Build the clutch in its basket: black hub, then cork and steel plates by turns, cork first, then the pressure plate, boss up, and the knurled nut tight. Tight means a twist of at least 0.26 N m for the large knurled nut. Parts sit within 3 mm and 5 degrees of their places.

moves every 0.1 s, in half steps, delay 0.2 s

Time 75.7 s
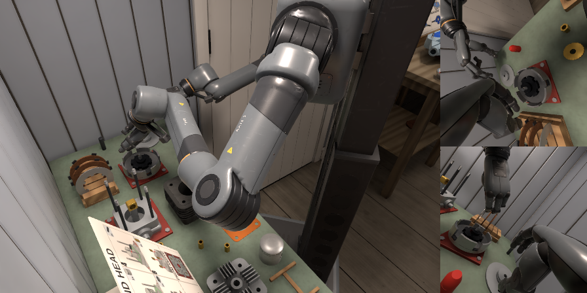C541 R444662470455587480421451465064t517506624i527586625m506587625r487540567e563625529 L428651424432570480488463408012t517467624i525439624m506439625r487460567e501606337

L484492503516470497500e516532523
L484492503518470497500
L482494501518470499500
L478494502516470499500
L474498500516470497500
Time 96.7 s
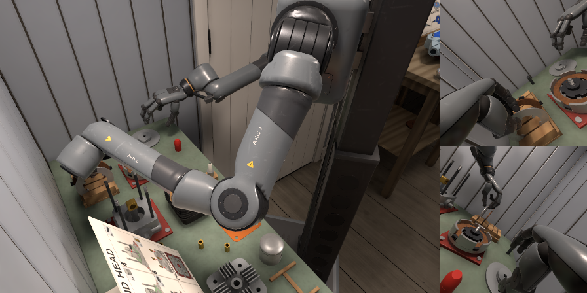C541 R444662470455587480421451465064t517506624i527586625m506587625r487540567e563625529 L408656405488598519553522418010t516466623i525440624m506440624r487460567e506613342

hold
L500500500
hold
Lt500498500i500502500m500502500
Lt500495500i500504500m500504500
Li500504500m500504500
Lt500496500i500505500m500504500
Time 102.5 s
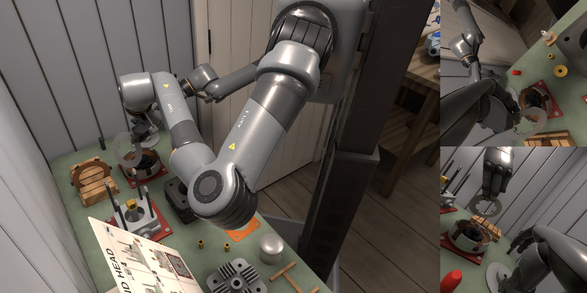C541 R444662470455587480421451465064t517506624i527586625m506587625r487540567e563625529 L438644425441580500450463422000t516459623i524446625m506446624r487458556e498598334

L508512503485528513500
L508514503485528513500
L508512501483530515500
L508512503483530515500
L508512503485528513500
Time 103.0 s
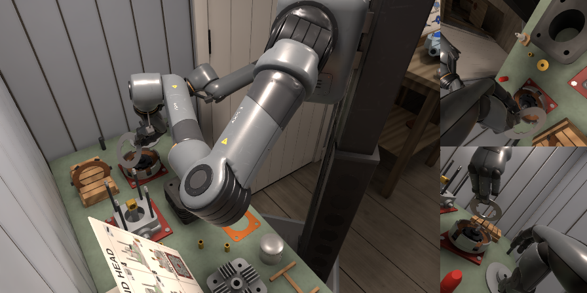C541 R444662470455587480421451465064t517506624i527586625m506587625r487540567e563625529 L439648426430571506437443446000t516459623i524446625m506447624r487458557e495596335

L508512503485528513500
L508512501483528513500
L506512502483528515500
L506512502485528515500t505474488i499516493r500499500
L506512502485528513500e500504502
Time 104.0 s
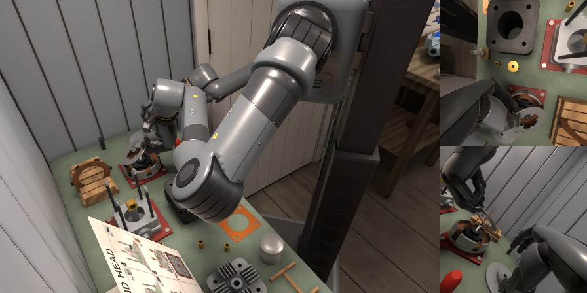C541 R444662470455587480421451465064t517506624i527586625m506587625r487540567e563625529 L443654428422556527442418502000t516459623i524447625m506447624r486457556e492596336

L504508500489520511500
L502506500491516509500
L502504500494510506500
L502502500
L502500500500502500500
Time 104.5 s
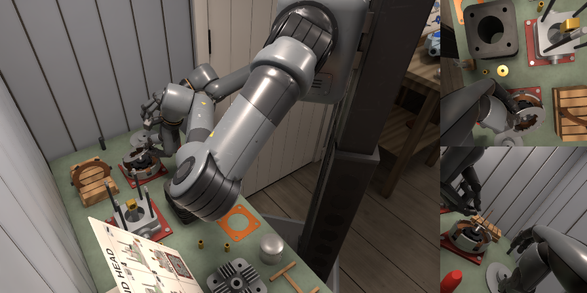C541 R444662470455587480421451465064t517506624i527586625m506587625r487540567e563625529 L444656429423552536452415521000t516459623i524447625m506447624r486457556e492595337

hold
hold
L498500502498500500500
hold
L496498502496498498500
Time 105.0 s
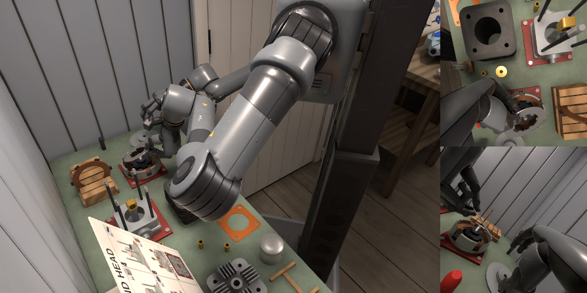C541 R444662470455587480421451465064t517506624i527586625m506587625r487540567e563625529 L444657429423552538454414523000t516459623i524447625m506447624r486457556e492595337

L496498504496498496500
L494498504494498496500
L494500504494500496500
L496504502496500498500
L498508500m500511495
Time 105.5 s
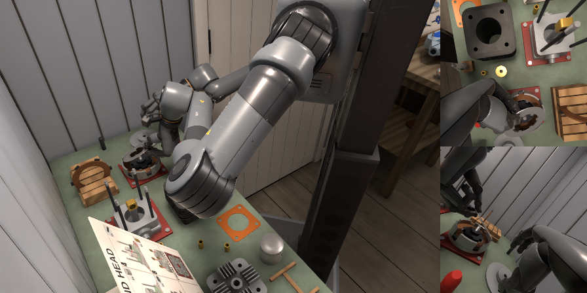C541 R444662470455587480421451465064t517506624i527586625m506587625r487540567e563625529 L443657430424555534451417526000t516459623i524447625m506447624r486457556e489596340

L500508500
L500506500
L500504500
L500504500
hold
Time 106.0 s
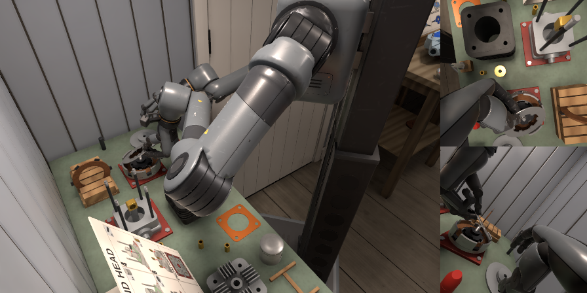C541 R444662470455587480421451465064t517506624i527586625m506587625r487540567e563625529 L442658430424556534451417527000t516459623i524447625m506447624r486457556e489597340

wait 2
L502500500
L500502500500500498500
L500504500
hold
L502502500
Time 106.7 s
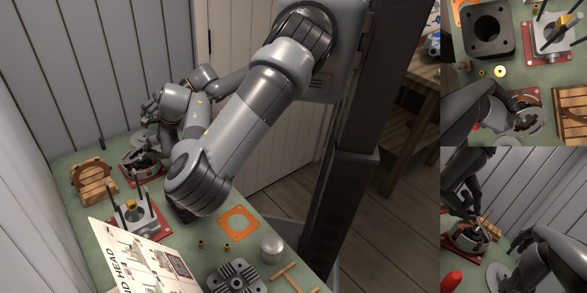C541 R444662470455587480421451465064t517506624i527586625m506587625r487540567e563625529 L442659430425556534450418527000t516459623i524447625m506447624r486457556e489597340

L502504500502502500500
hold
hold
L500500500
hold
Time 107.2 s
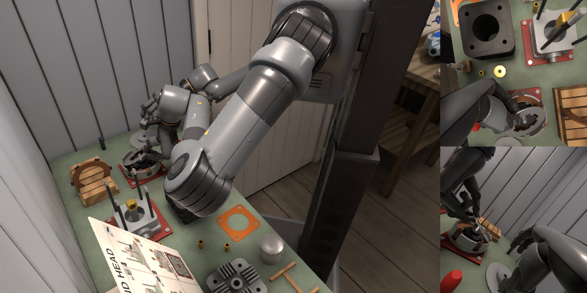C541 R444662470455587480421451465064t517506624i527586625m506587625r487540567e563625529 L442660430425557535450418527000t516459623i524447625m506447624r486457556e489597340

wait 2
Lt498509500i500498500m500498500
Lt498508499i500497500m500497500
Lt499506498i500495500m500495500
Lt498510499m500497501
Lt499506500i500500501m500501500
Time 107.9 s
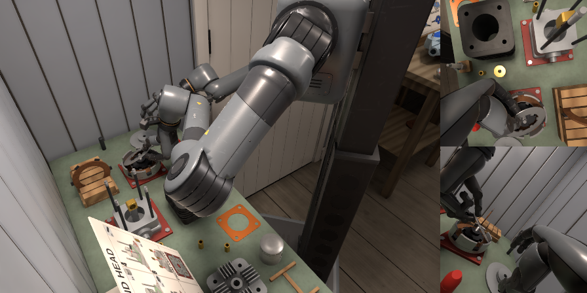C541 R444662470455587480421451465064t517506624i527586625m506587625r487540567e563625529 L442660430425557535450418527004t515465623i524445625m506445624r486457556e489597340

Lt499504501i500503500
Lt500500501m500503499
Lt500499501m500504499
Lm500502500
L500500500
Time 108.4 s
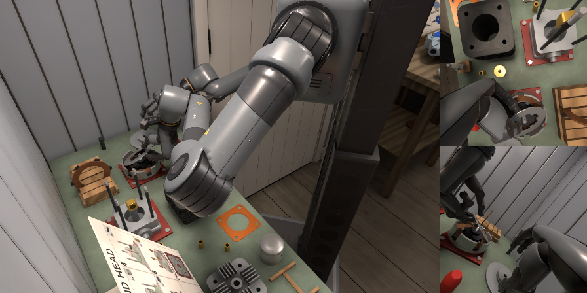C541 R444662470455587480421451465064t517506624i527586625m506587625r487540567e563625529 L442660430425556535450418527010t514471623i524445625m506445624r486457556e489597340

Lm500499500
Lm500499500
hold
L502500500
L504498498
L506498498
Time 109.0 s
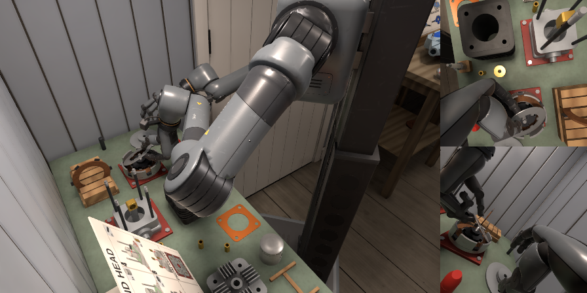C541 R444662470455587480421451465064t517506624i527586625m506587625r487540567e563625529 L442660430425556535450418527010t514471623i524445625m506445625r486457556e489597340

L506498498i500501500m500501500
hold
hold
hold
L504498498
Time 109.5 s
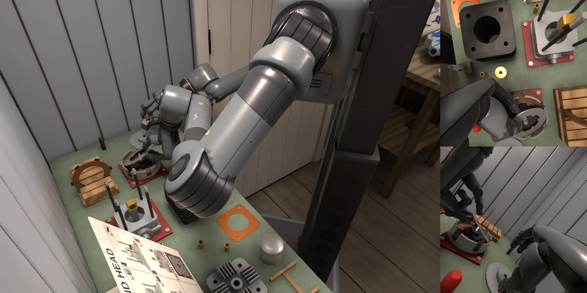C541 R444662470455587480421451465064t517506624i527586625m506587625r487540567e563625529 L443660429425556535450418527009t514471623i524446625m506446625r486457556e490597339

L508498495
L513498493
L519498492
L519498490
L517500491t500501500i500499500m500499500
L515500493i500498500m500498500
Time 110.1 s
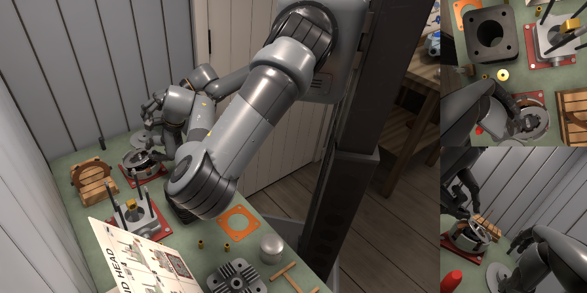C541 R444662470455587480421451465064t517506624i527586625m506587625r487540567e563625529 L447660428425556535450417527009t514471623i524446625m506446625r486457556e491596337

L512498495
L506498498t500501500
hold
hold
L498496500502496498500t503496500i501494500m500494500r500502508
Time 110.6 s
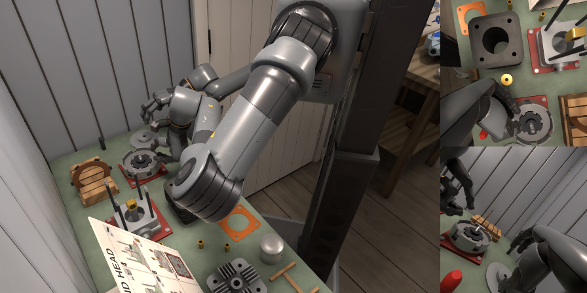C541 R444662470455587480421451465064t517506624i527586625m506587625r487540567e563625529 L450659426425556535450417527012t514472623i524444625m506444625r486457556e493595336

L496492500506490498500
L492488501510486497500
L490486503512482497500r500501504
L488480503514476497500r500501503
L486476503518472497500
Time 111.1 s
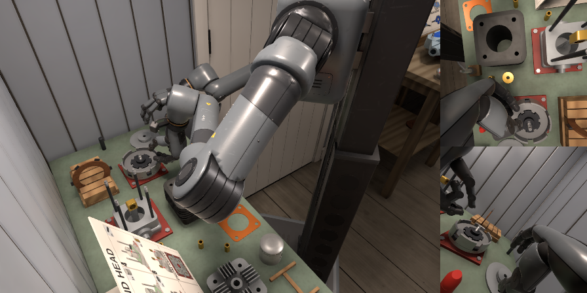C541 R444662470455587480421451465064t517506624i527586625m506587625r487540567e563625529 L448657426423556531446417516014t517468623i525438625m506438625r487459565e493595335

L486476501520470496500
L484476501520470496500
L484480501520470496500
L484484501520470496500
L484488501518470497500e514518501
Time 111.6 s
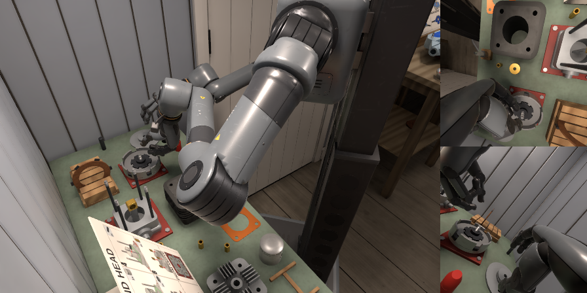C541 R444662470455587480421451465064t517506624i527586625m506587625r487540567e563625529 L444651426418555518443419486014t517468623i525438625m506438625r487460567e495596334

L486492501518470497500
L486496499520470496500
L484496497520470496500
L484498497520470496500
L484498499520470496500
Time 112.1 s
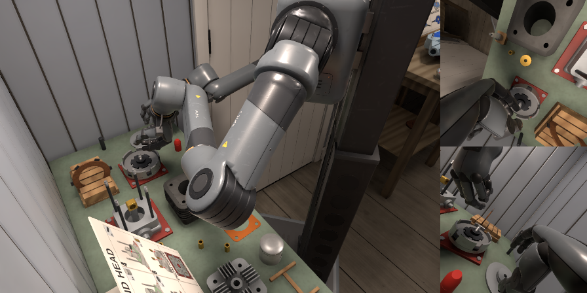C541 R444662470455587480421451465064t517506624i527586625m506587625r487540567e563625529 L440649426417556506447426459014t517468623i525438625m506438625r487460567e498599335

L484498499518470497500
L484496499518470497500
L484496499520470496500
L484498497520470496500
L484498497520470496500
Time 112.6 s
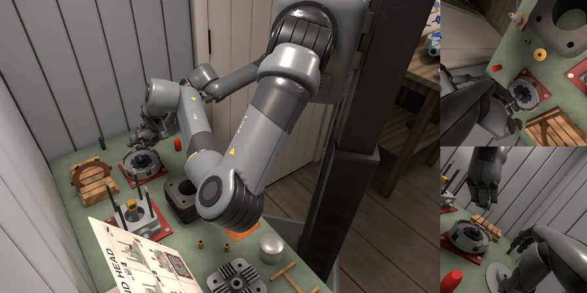C541 R444662470455587480421451465064t517506624i527586625m506587625r487540567e563625529 L436649425420559493460437433014t517468623i525438625m506438625r487460567e501604336

L484498497520470496500
L484496499520470496500
L484496499518470497500
L484496497518470497500
L484496497520470496500
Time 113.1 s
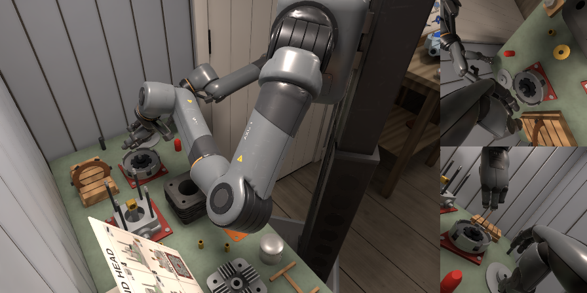C541 R444662470455587480421451465064t517506624i527586625m506587625r487540567e563625529 L432648424426565482480453414014t517468623i525438625m506438625r487460567e506609338

L484496497520470496500
L484496497518470497500
L482496497518470497500
L482496497520470496500
L484498497520470496500e518526527
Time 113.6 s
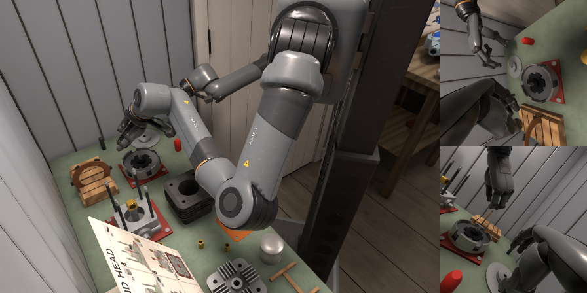C541 R444662470455587480421451465064t517506624i527586625m506587625r487540567e563625529 L427648422435571474505469405014t517468623i525438625m506438625r487460567e509615343

L484496497518470497500e516526529
L482498497518470497500
L477500494518470497500
L469506490520472496500
L463510487520472496500
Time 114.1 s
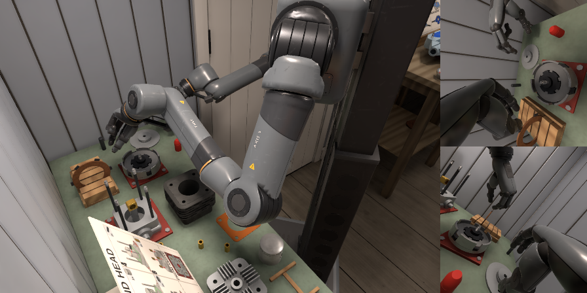C541 R444662470455587480421451465064t517506624i527586625m506587625r487540567e563625529 L422647421447580470534487407014t517468623i525438625m506438625r487460567e513622351

L463512487516474499500
L465512489512478499500
L473510490510484499500
L481508491508490499500
L490504495504494500500
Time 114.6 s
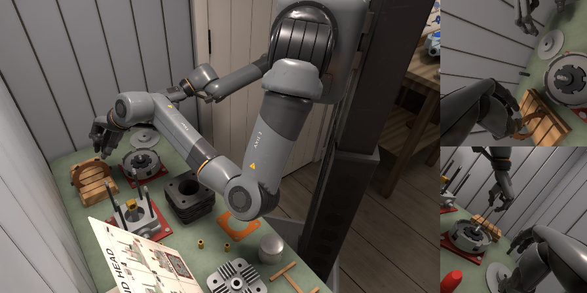C541 R444662470455587480421451465064t517506624i527586625m506587625r487540567e563625529 L414651418456585471553499415014t517468623i525438625m506438625r487460567e513625357

hold
hold
hold
L500502500
L498504498
L496508496
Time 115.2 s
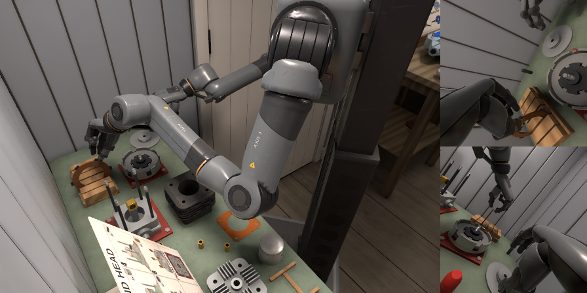C541 R444662470455587480421451465064t517506624i527586625m506587625r487540567e563625529 L412651418457586472555500417014t517468623i525438625m506438625r487460567e513626358

L494510496
L494512496
L494514496
L494514496
L494510498
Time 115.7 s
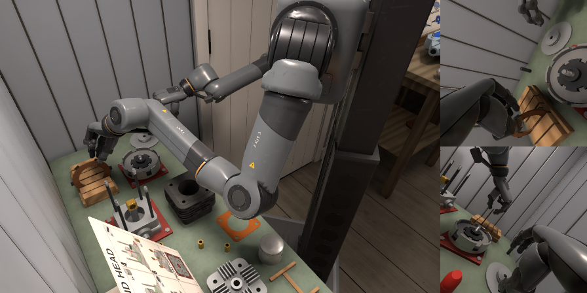C541 R444662470455587480421451465064t517506624i527586625m506587625r487540567e563625529 L411654417457586472555500417014t517468623i525438625m506438625r487460567e513626358

L494508498
L496506498
hold
hold
hold
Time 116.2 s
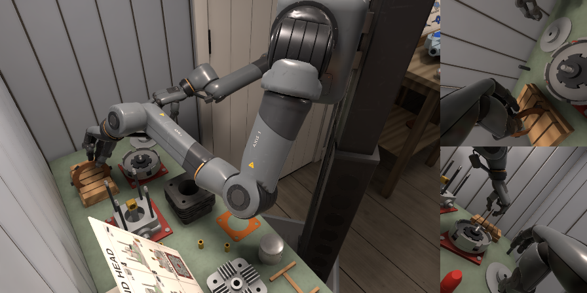C541 R444662470455587480421451465064t517506624i527586625m506587625r487540567e563625529 L409657416457586472555500417014t517468623i525438625m506438625r487460567e513626358

Lt500496500i499505500m500505500
hold
Lt500496500i499506500m500505500
Lt500496501i499506500m500506500
Li499506500m500505500
Lt500495500m500505500
Lt501489496i500505497m500504497r500500499
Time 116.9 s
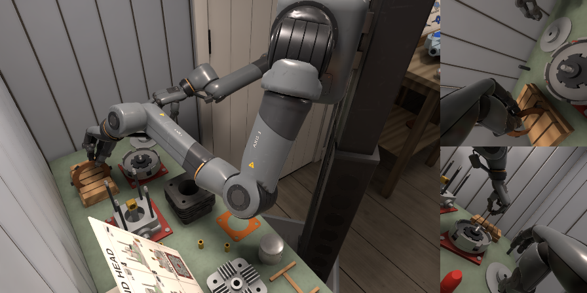C541 R444662470455587480421451465064t517506624i527586625m506587625r487540567e563625529 L409657416457586472555500417003t517464624i524445625m506445625r487460567e513626358

Lt503479491i499510495m500508494r500500497
Lt504471486i499514493m500512492
Lt504473487r500500497
Li499515493m500513493r500500497
Lr500500497
Lr500500497
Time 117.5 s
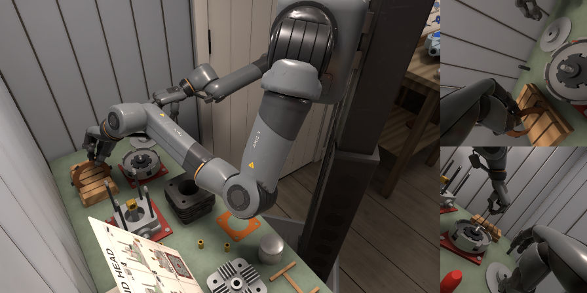C541 R444662470455587480421451465064t517506624i527586625m506587625r487540567e563625529 L409657416457586472555500417000t516461623i524447625m506446624r487460563e513626358

hold
Li499515494r500500497
L500496500
L500490500
L500480500r500499499
L502472500
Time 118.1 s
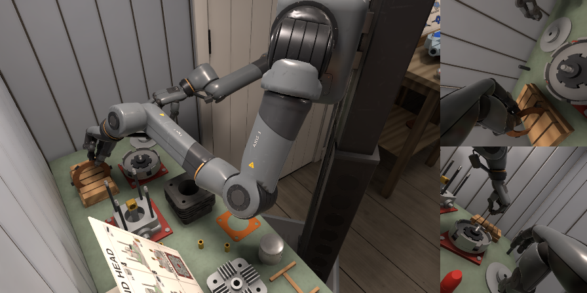C541 R444662470455587480421451465064t517506624i527586625m506587625r487540567e563625529 L409656416457586472555500417000t516461623i524447625m506446624r487460559e513626358

L502464500
L502456500r500499499
L504454504496502500500
L509460507494506500500
L515470513490512501500
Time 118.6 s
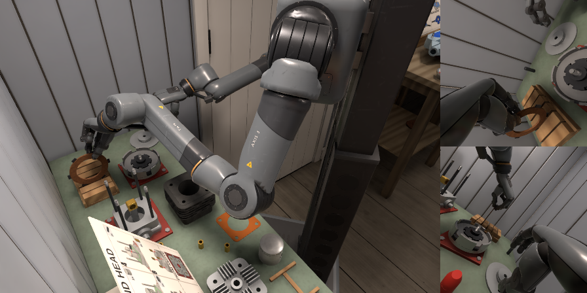C541 R444662470455587480421451465064t517506624i527586625m506587625r487540567e563625529 L410648416457586472555500417000t516461623i524447625m506447624r487459557e511625357

L523478516486518499500
L530484520482522499500
L534490523480526500500
L536492523478528500500
L536492525478528500500
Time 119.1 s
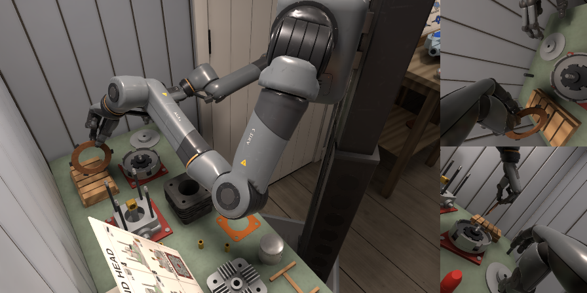C541 R444662470455587480421451465064t517506624i527586625m506587625r487540567e563625529 L414641420453582469544491411000t516461623i524447625m506447624r487458557e507622355

L536494525478528500500
L536496523478528500500
L534498519480528500500
L529502516480528500500
L525506512478528500500
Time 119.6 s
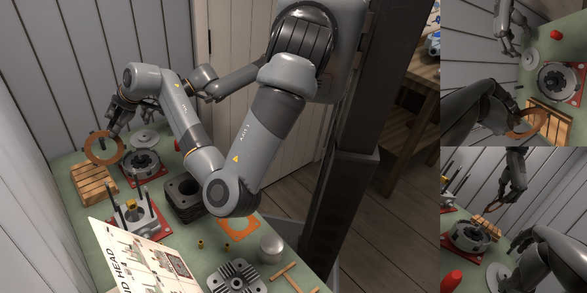C541 R444662470455587480421451465064t517506624i527586625m506587625r487540567e563625529 L424639426444575466519472406000t516461623i524447625m506447624r487458557e503618352

L519510509478528498500
L517514507478528498500
L516516505478528500500
L516514505478528500500
L516514503478528500500i499516493m500512494r500499500
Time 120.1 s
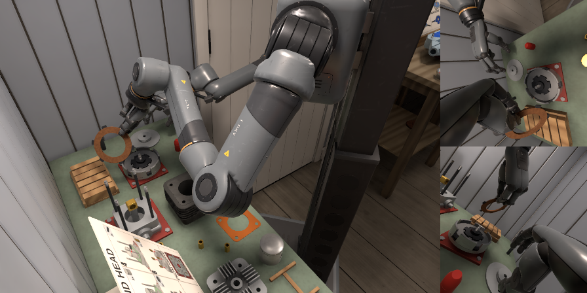C541 R444662470455587480421451465064t517506624i527586625m506587625r487540567e563625529 L430641429434568468492451413000t516461623i524447625m506447624r487458557e497614350

L516514505480528500500e490494499
L516516505480528500500
L516516505478528500500
L516514503478526500500
L516514505478528500500
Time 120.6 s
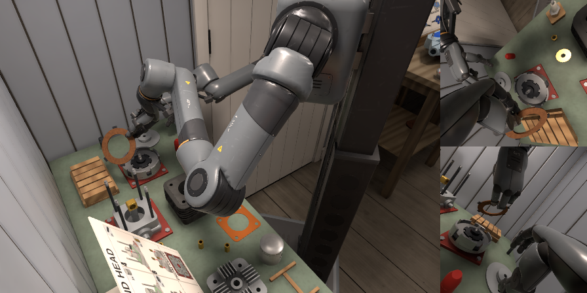C541 R444662470455587480421451465064t517506624i527586625m506587625r487540567e563626529 L434645431426561473471435430000t516461623i524447625m506447624r486457557e494611349

L516514505478528500500
L516514503478528500500
L514514503480528500500
L514514503480528500500
L516516503478528500500
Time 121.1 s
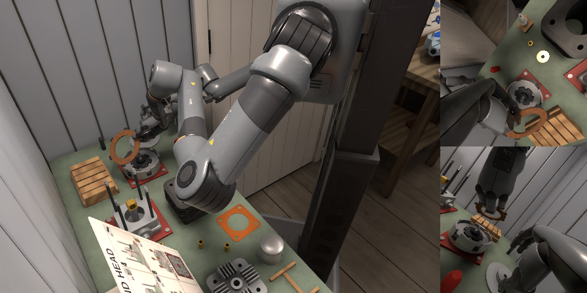C541 R444662470455587480421451465064t517506624i527586625m506587625r487540567e563626529 L437648432420557481457423452000t516461623i524447625m506447624r486457557e490609350

L516514505478528500500
L516514505478528500500
L514514505480526500500
L512510503484520501500
L510508501486516501500
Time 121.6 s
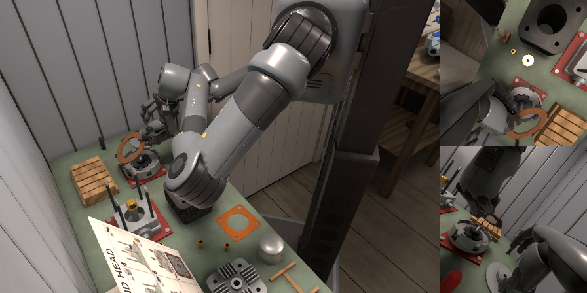C541 R444662470455587480421451465064t517506624i527586625m506587625r487540567e563626529 L441652433416554491448417481000t516461623i524447625m506447624r486457557e487606352

L508506501490512501500
L504504500494508500500
hold
L500500500
hold
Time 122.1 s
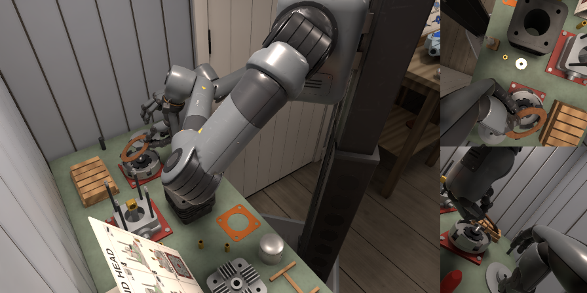C541 R444662470455587480421451465064t517506624i527586625m506587625r487540567e563626529 L444654434415553498447415499000t516461623i524447625m506447624r486457557e485605353

hold
L502500500
L502502500
L502506500498500502500
L504510502
L504512502498498502500
L504512500
L504512500500500502500
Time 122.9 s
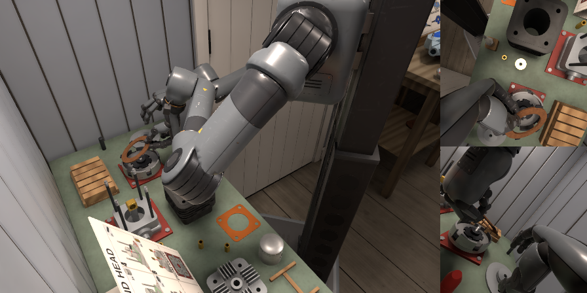C541 R444662470455587480421451465064t517506624i527586625m506587625r487540567e563626529 L444656434415552497448415499000t516461623i524447625m506447624r486457557e485606354

L502512500500500502500
L502512500
L500510500
L500508500
hold
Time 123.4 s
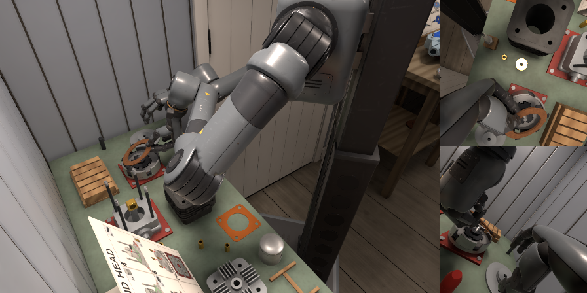C541 R444662470455587480421451465064t517506624i527586625m506587625r487540567e563626529 L445659434414551496449414499000t516461623i524447625m506447624r486457557e486607354

hold
L500500500
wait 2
Lt505474488i499517492
L502502500
L502504500
L502504498
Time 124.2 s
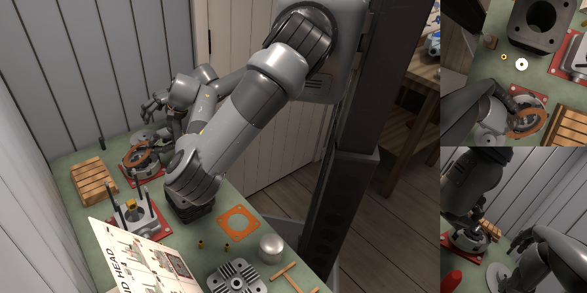C541 R444662470455587480421451465064t517506624i527586625m506587625r487540567e563626529 L445660434414551496449414499000t517461623i524447625m506447624r486457557e486607354

L500504498
L500504500
L500504500
hold
hold
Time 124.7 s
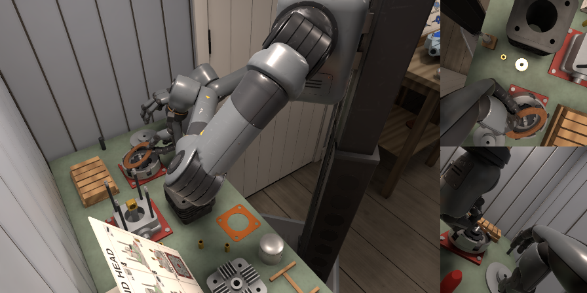C541 R444662470455587480421451465064t517506624i527586625m506587625r487540567e563626529 L445661434414551496449414499000t517461623i524447625m506447624r486457557e486608354

L502500500
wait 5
L498498502
hold
hold
hold
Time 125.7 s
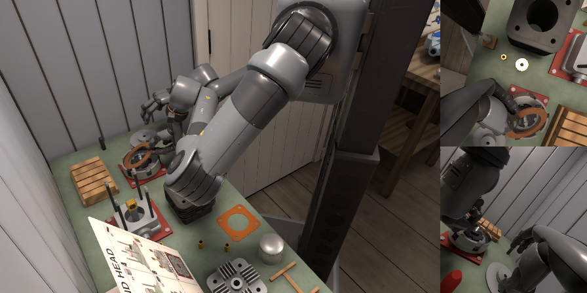C541 R444662470455587480421451465064t517506624i527586625m506587625r487540567e563626529 L445662434414551496449414499000t517461623i524447625m506447624r486457557e486608354

Lt497509499i500498500m500498500
Li500497500m500497500
Lt498508498i500495500m500495500
Lt498511499i500496501m500497500
Lt499505500i500500501m500501500
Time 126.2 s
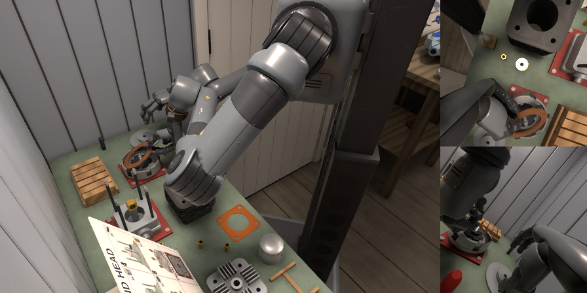C541 R444662470455587480421451465064t517506624i527586625m506587625r487540567e563626529 L445662434414551496449414499008t514469622i524444625m506444624r486457557e486608354

Lt500501501i500503500
Lm500503500
Lt500497501
Lt500498501
hold
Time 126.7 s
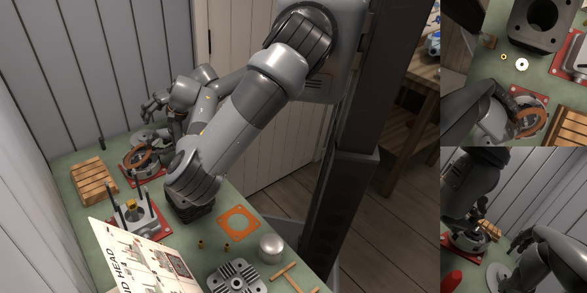C541 R444662470455587480421451465064t517506624i527586625m506587625r487540567e563626529 L445662434414551496449414499011t514472622i524445625m506445624r486457557e486608354

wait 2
L502502500
L504504500
L508506499
L508506501
L512506501
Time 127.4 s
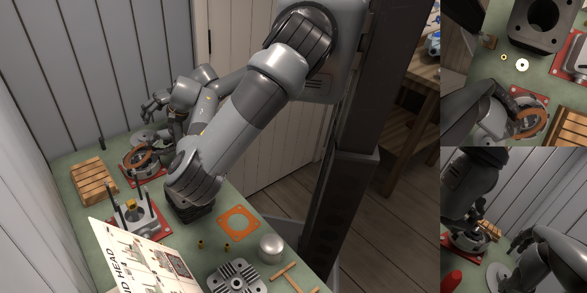C541 R444662470455587480421451465064t517506624i527586625m506587625r487540567e563626529 L446662434414551496449414499009t514471623i524445625m506445624r486457557e486608354

L514504501
L516502501
L516500501
L518500501
L518500501
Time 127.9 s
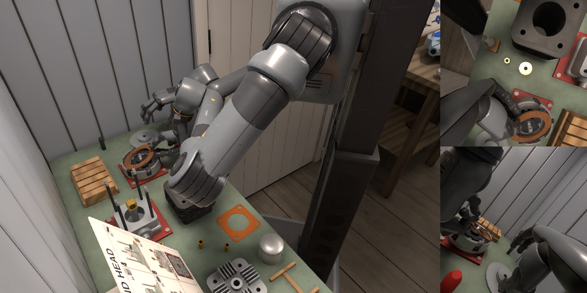C541 R444662470455587480421451465064t517506624i527586625m506587625r487540567e563626529 L449663435414551496449414499009t514471623i524445625m506445624r486457557e487609354

L516500501
L512500501t500501500m500499500
L508500499i500499500
L504500500
L502500500t500501500m500499500
